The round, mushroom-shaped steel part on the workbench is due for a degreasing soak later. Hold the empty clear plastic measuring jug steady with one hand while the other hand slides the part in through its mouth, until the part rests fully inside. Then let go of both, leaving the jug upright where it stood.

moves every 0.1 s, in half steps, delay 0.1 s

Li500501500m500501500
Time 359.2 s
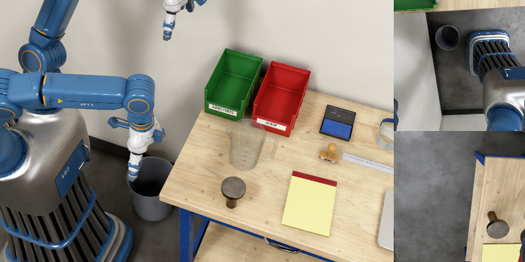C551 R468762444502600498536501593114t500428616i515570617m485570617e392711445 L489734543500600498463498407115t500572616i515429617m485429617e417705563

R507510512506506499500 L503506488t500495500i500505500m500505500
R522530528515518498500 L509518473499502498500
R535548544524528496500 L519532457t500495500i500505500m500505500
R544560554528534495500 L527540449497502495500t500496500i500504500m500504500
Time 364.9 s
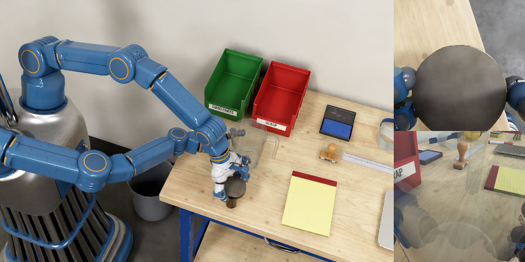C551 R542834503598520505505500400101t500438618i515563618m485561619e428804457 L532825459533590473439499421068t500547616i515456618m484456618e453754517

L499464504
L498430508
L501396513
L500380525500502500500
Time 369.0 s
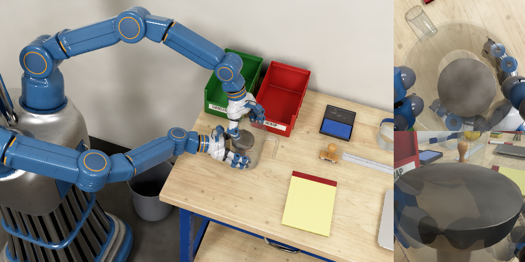C551 R542834503598520505505500400101t500438618i515563619m485561619e428804457 L544808504531590470431499428073t500549616i516453618m485455617e456743548

Lm500494500
Lt500501500i499500500
L500494502t500507500i500495500m499488500
Rt500517502i499484502m500487501 L501482504t500515499i500489499m498481498
Rt500508502i500492502m500494501 L501464506i500488499m498478497
Rt500500501i500500501m500500501 L496446507t500508499m498479496
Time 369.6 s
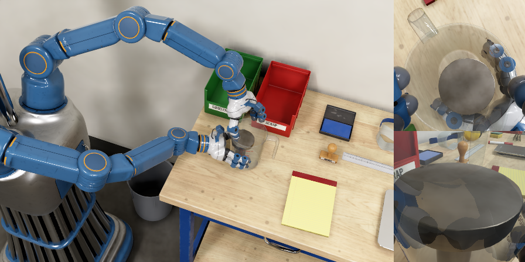C551 R542834503598520505505500400101t500438618i515563618m484561619e428804457 L545806505530590470431499428089t500557616i516446618m485445618e456743548

R485496501t500499500i500501500m500501500 L490434506t500503500m500495500
R467494500t500499500i500501500m500501500e498486467 L485426511m501504501
R447490499t500498500i500502500m500502500e495480447 L479428518t500500501
R430486499t500496500i500503500m500504500 L472434522
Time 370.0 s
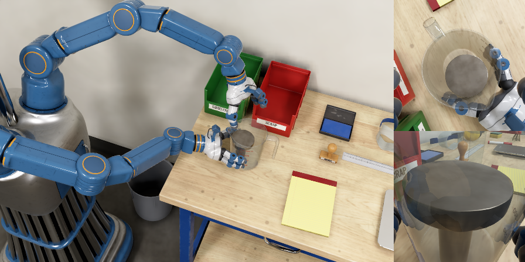C551 R537833503598520505505500400104t500436618i515565618m484562619e428803453 L542792507531590470431499428103t500563616i516440617m485435617e453737549

R424482498t500496500i500504500m500505500 L470446523
R429472497t500495499m500505499 L470458521
R441468496t500496498i500502499 L472470522
R455470497 L474478522m500501500
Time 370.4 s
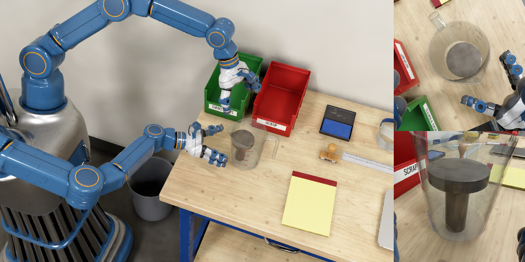C551 R521828502598520505505500400114t500431617i515569618m484568619e425800441 L536781512531590470431499428101t500562616i516439617m485438617e446728553

R471478499t500498499i500501499m500502499 L482486516
R487490501
R498498500 L498498501
hold
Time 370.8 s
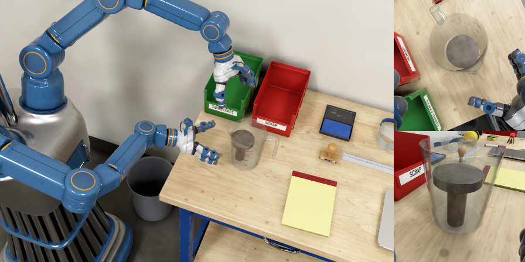C551 R516824502598520505505500400114t500429616i515570617m484570618e424797436 L533779514531590470431499428101t500562616i516439617m485439617e443724557

hold
hold
hold
L500500498
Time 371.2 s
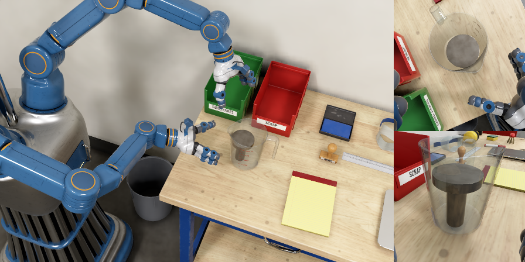C551 R516824502598520505505500400114t500428616i515570617m484570618e424797436 L533778515531590470431499428101t500562616i516439617m485439617e443724557

hold
L498500500
hold
hold
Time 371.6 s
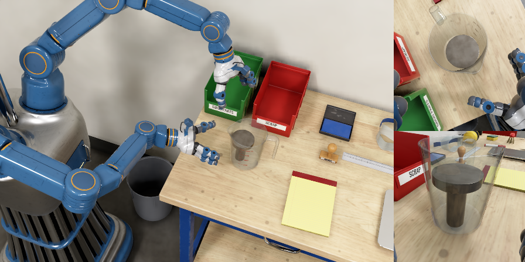C551 R517824502598520505505500400114t500429616i515570617m484570618e424797436 L533779514530590470431499428101t500562616i516439617m485439617e443724556

hold
hold
hold
hold
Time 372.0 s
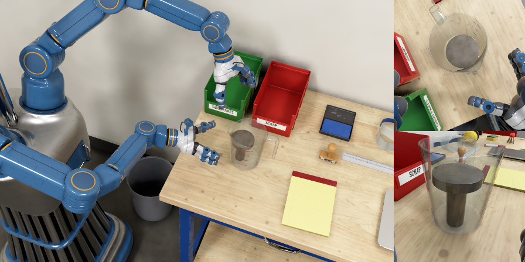C551 R517824502598520505505500400114t500429616i515570617m484570618e424797436 L533779514531590470431499428101t500562616i516439617m485439617e443724556

hold
hold
hold
hold
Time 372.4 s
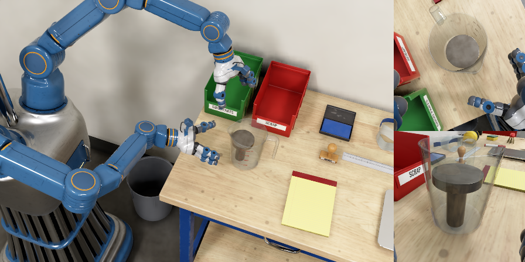C551 R517824502598520505505500400114t500429616i515570617m484570618e424797436 L533779514531590470431499428101t500562616i516439617m485439617e443724556

done
